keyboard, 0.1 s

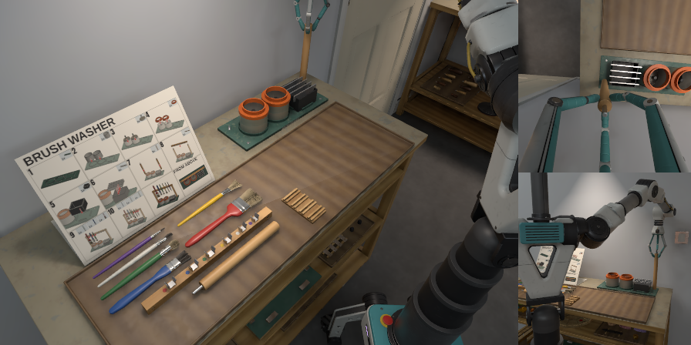R 179 598 1275, 1 100 -1, -95 0 -33, 21, tips 0 -17 199, 15 8 199, -14 9 200. Base. Camera 851, 1 72 70, 100 -2 0

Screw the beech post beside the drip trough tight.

> e9 x15
